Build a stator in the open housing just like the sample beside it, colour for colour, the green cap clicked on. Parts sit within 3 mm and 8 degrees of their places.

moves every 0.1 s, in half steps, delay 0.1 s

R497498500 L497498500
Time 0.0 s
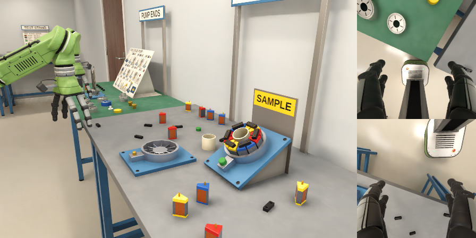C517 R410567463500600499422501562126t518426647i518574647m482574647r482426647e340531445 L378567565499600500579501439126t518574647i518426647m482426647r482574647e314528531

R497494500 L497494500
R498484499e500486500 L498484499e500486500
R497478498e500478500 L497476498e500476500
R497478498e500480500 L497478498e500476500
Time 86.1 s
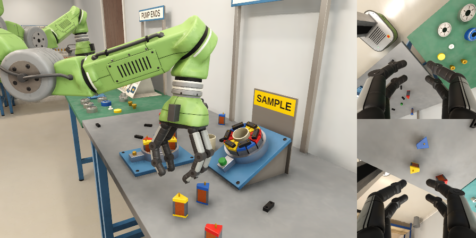C517 R500564371489598483586501450039t518472647i518528647m482528646r482472646e430518382 L397544561514599497518501598040t518528647i518472647m482472646r482528647e369505493

L503500500
hold
R500502500
R496508502
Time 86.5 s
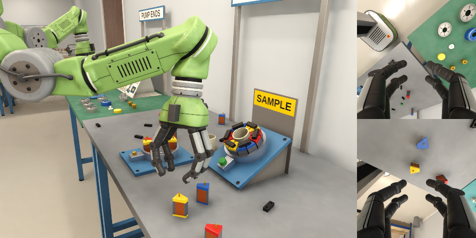C517 R501564371489598483586501450039t518472647i518528647m482528646r482472646e431518382 L398544561514599497518501598040t518528647i518472647m482472646r482528647e369505493

R495518504
R494530505501502498500
R495538507
R499534504
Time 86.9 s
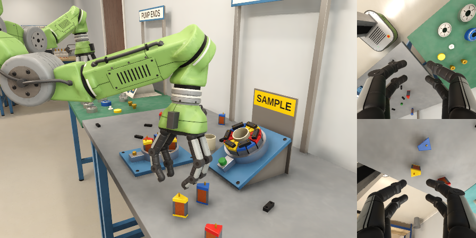C517 R500570372489598483586501449039t518472647i518528647m482528646r482472646e430521382 L398544561514599497518501598040t518528647i518472647m482472646r482528647e369505493

R502524501
R500512500
hold
hold
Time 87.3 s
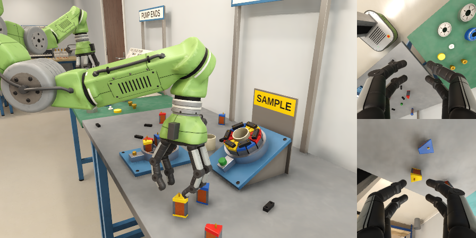C517 R500573373489598483586501449039t518472647i518528647m482528646r482472646e430523382 L398544561514599497518501598040t518528647i518472647m482472646r482528647e369505493

hold
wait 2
R498498499
hold
R497498498
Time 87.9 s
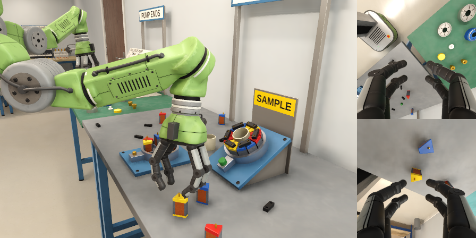C517 R500573373489598483586501449039t518472647i518528647m482528646r482472646e429523382 L398544561514599497518501598040t518528647i518472647m482472646r482528647e369505493

hold
hold
R498508496500502500500
R496518495
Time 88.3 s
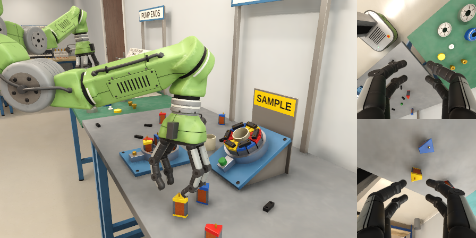C517 R500573372489598483586501449039t518472647i518528647m482528646r482472646e429523382 L398544561514599497518501598040t518528647i518472647m482472646r482528647e369505493

R496528495500502500500
R498532496
R498528496500502500500
R497520498
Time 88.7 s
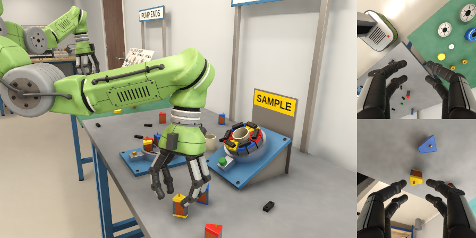C517 R499580372488598483585501448039t518472647i518528647m482528646r482472646e429526382 L398544561514599497518501598040t518528647i518472647m482472646r482528647e369505493

R497510498
Rt500503500i500497500m500498500r500503500
Rt500509500i500491500m500492500r500508500
Rt500511500i500488500m500489500r500511500
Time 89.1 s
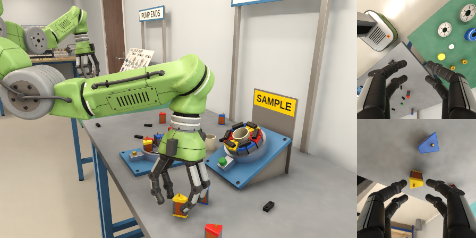C517 R499581371489598484585501447033t518476647i518525647m482525646r482475647e429526382 L398544561514599497518501598040t518528647i518472647m482472646r482528647e369505493

Rt500508498i500488497m500489498r500511497
Rt500518492i500473488m500474489r500526489
Rt500528485i500460477m500464479r500536479
Ri500462479m500471483r500529483
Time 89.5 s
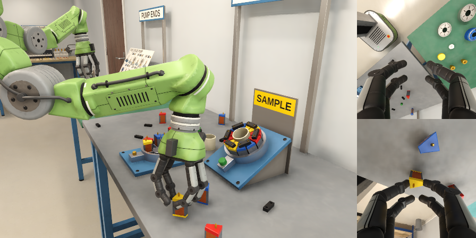C517 R499581371488598484585501447021t518481646i518519646m482506640r482495640e429526382 L398544561514599497518501598040t518528647i518472647m482472646r482528647e369505493

Rm500479488r500521488
R500494500t500526488i500464481m500481490r500519490
R498482503t500524489i500465482m500482491r500518491
R496468509500496500500i500466483
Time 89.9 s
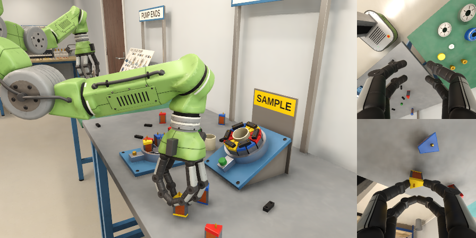C517 R499580372489598483585501447021t518482646i518519646m482506641r482495641e429526382 L398544561514599497518501598040t518528647i518472647m482472646r482528647e369505493

R489456526500486500500t500523490i500467484m500483491r500516491
R482448546500476500500t500522491i500468485m500484492r500515492
R476444569500464500500t500521491i500469485m500485492r500514492
R472446585500452500500i500470486m500486493r500513493
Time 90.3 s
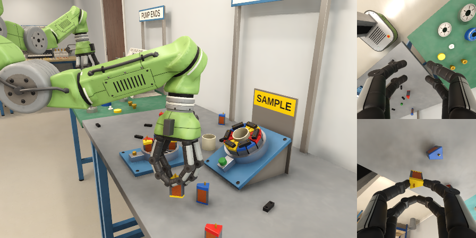C517 R496570381492598482592500462021t518482646i518519646m482506642r482495641e425522384 L398544561514599497518501598040t518528647i518472647m482472646r482528647e369505493

R468454597500442500500t500520492i500472487m500488494r500512494
R469462603502436501500t500519492i500472488m500489494r500511494e473474510
R470468601502436501500t500518493i500473489m500489495r500511495
R472472598502436501500i500474489m500490495r500510495
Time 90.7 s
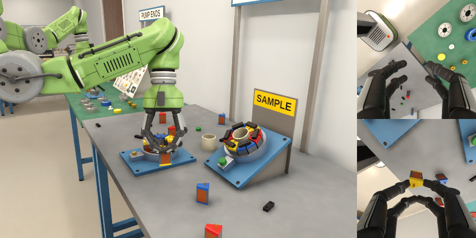C517 R490561402501598480600500504022t518482646i518520646m482506642r482495641e419518386 L398544561514599497518501598040t518528647i518472647m482472646r482528647e369505493

R471478600500434503500t500517493
R472482602502434501500i500475490m500491496r500509496
R472488605502440501500i500476490m500492496r500508496
R473494604502448501500t500516494
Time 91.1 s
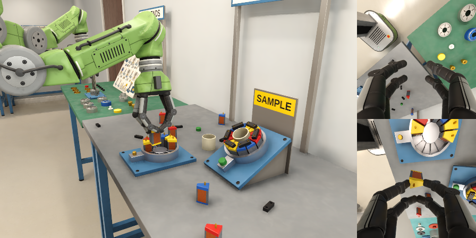C517 R484558423509598481588501548022t518482646i518520646m482506642r482495642e418516389 L398544561514599497518501598040t518528647i518472647m482472646r482528647e369505493

R478506587502458501500i500477491m500493497r500507497
R481520565502470501500e506506516
R488528538502482501500t500515494i500478491
R494530515503492500500
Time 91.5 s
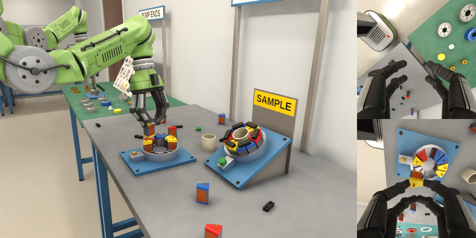C517 R481561438513598483575502567022t518481646i518520646m482506642r482495642e420517393 L398544562514599497518501598040t518528647i518472647m482472646r482528647e369505493

R496518502i500479492m500494497r500506497
R497506498
Rr500505497
Rt500514494m500495497
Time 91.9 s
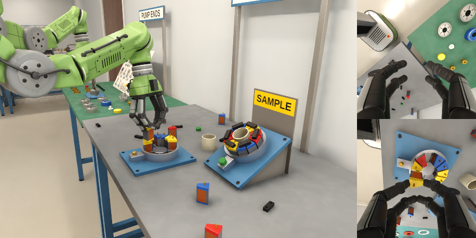C517 R480564439513598485574501567022t518481646i518520646m482506642r482494642e419519392 L398544561514599497518501598040t518528647i518472647m482472646r482528647e369505493

R500500497
R502500494502498501500
R503502492t500516494i500477491m500493497r500507497
R502504494i500476490m500491496r500508496
R501508496t500517493r500509496
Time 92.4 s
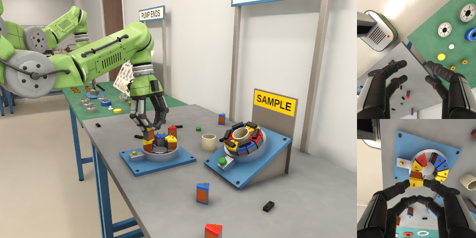C517 R481564438513598485573501568022t518481646i518520646m482506642r482494642e419519392 L398544562514599497518501598040t518528647i518472647m482472646r482528647e369505493

R500514497
R497518498r500508496
R497520500
R499520502t500516494i500477491m500492497
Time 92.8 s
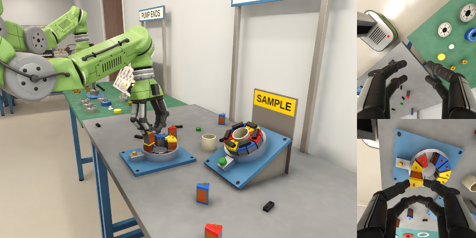C517 R481568438513598485573501568022t518481646i518520646m482506642r482495642e419521392 L398544561514599497518501598040t518528647i518472647m482472646r482528647e369505493

R498518499
R498516496
R497514493t500515494m500493497r500507497
R498510496i500478491m500494497r500506497
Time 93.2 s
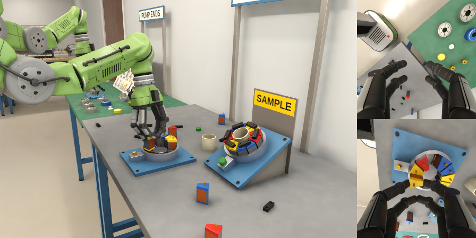C517 R481572438513598485573501568022t518481646i518520646m482506642r482495642e419522392 L398544562514599497518501598040t518528647i518472647m482472646r482528647e369505493

R495510497
R497512498i500479492
R500512497t500514494m500495497
R500512497t500514495r500505498
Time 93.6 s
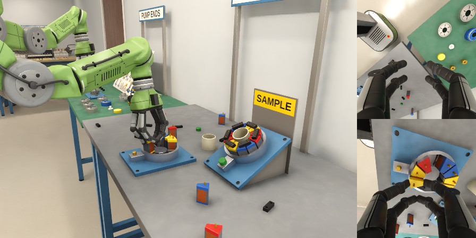C517 R480575438513598485573500568022t518481646i518520646m482506642r482494642e418524391 L398544561514599497518501598040t518528647i518472647m482472646r482528647e369505493

R500512497
R500510497t500515494m500494497r500506497
R500506497
hold
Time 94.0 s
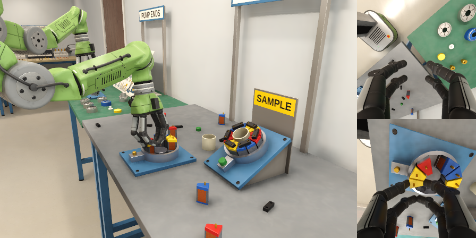C517 R481577438513598485573501568022t518481646i518520646m482506642r482494642e418525391 L398544561514599497518501598040t518528647i518472647m482472646r482528647e369505493

hold
Rt500508498i500489497m500497499r500503499
Rt500499500i500499500m500499500r500500501
Ri500501500m500501500r500499500
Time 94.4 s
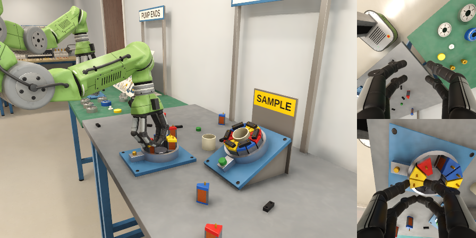C517 R481577438513598485573500568023t518481647i518521647m482507642r482494642e418525391 L398544561514599497518501598040t518528647i518472647m482472646r482528647e369505493

Rt500498500i500501500m500502500r500498500
Rt500498500i500502500m500502500
Rt500497500m500503500r500497500
Rt500494500i500506499m500512502r500487502
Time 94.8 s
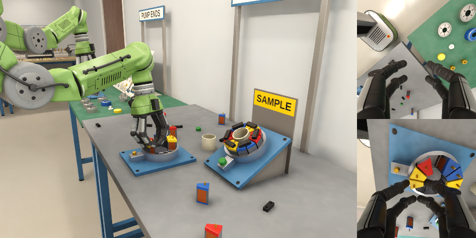C517 R481577438513598485573501568028t518478647i518523647m482509642r482492642e418525391 L398544561514599497518501598040t518528647i518472647m482472646r482528647e369505493

Rt500496499m500514503r500485503
Rt500497500i500503500m500513503r500486503
Rm500508502
R500488497i500499500m500505501r500495501
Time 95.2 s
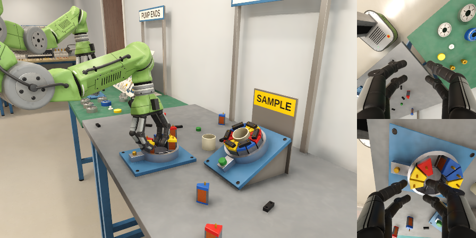C517 R481577438513598485573501568038t518473647i518527647m482523646r482477645e418525391 L398544561514599497518501598040t518528647i518472647m482472646r482528647e369505493

R501468496m500503501r500497501
R508450489500490500500t500499500i500501500m500503501r500497501
R519444479500474500500
R531456466500456503500r500498500
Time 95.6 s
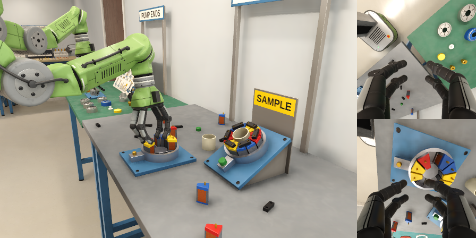C517 R482570436514598486570500572038t518473647i518527647m482527647r482473646e418523391 L398544562514599497518501598040t518528647i518472647m482472646r482528647e369505493

R540474455502444504500m500501500
R542492451502438504500e496488485
R541502456500436503500e499490487
R539506462500436503500e503492492
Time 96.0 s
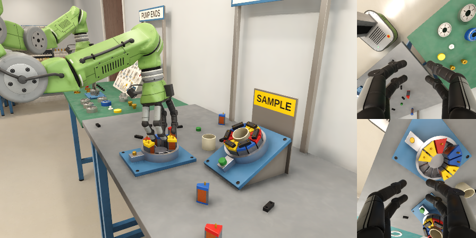C517 R491566427515599495530501595039t518472647i518528647m482528647r482472646e418519387 L398544561514599497518501598040t518528647i518472647m482472646r482528647e369505493

R537506465500436503500
R536506467500436503500
R537506465500436503500
R538508463499434502500
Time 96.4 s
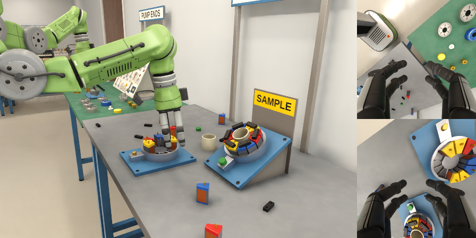C517 R499568421513599502484500599039t518472647i518528647m482528647r482472646e421518387 L398544561514599497518501598040t518528647i518472647m482472646r482528647e369505493

R539512462498434503500
R538512461498436503500
R538508461498436503500
R534506458497436500500
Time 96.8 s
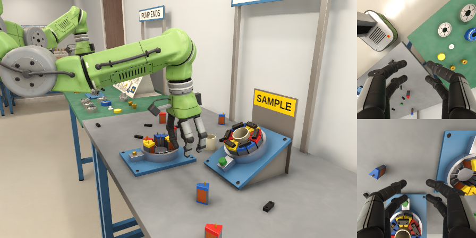C517 R507570413508599506441500581039t518472647i518528647m482528647r482472646e428516387 L398544561514599497518501598040t518528647i518472647m482472646r482528647e369505493

R531506456497436500500
R526506450496436502500
R522504445496438502500
R513500443497444500500
